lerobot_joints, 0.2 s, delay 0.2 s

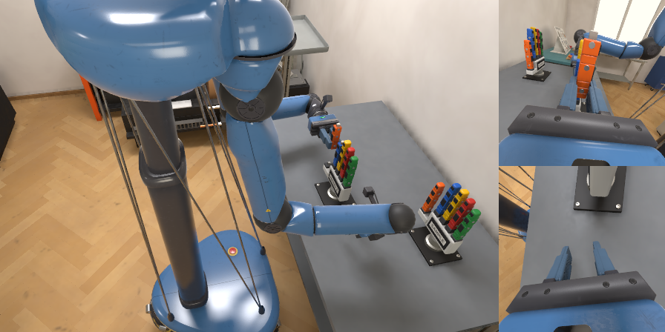R joints 13 3 91 29 -109 67, 415 -189 853, -14 51 -85, 96 26 0, 42. L joints 11 1 82 88 -101 83, 429 64 976, 0 -100 -1, -100 0 0, 22. Torso joints 751. Base. Camera -39 -733 1770, 15 68 -72, 98 -22 1
{"right_j1.pos": 13.3, "right_j2.pos": 3.1, "right_j3.pos": 91.4, "right_j4.pos": 29.1, "right_j5.pos": -108.6, "right_j6.pos": 67.5, "right_grip.pos": 45, "left_j1.pos": 11.5, "left_j2.pos": 1.2, "left_j3.pos": 81.9, "left_j4.pos": 88.3, "left_j5.pos": -101.3, "left_j6.pos": 82.7, "left_grip.pos": 23, "t1.pos": 751.2, "forward.pos": 0.0, "left.pos": 0.0, "turn_left.pos": 0.0}

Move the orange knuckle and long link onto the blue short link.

{"right_j1.pos": 21.6, "right_j2.pos": 7.9, "right_j3.pos": 73.0, "right_j4.pos": 65.0, "right_j5.pos": -108.9, "right_j6.pos": 72.3, "right_grip.pos": 45, "left_j1.pos": 10.8, "left_j2.pos": 0.0, "left_j3.pos": 92.2, "left_j4.pos": 90.4, "left_j5.pos": -100.8, "left_j6.pos": 92.1, "left_grip.pos": 0, "t1.pos": 751.2, "forward.pos": 0.1, "left.pos": -0.1, "turn_left.pos": 0.0}
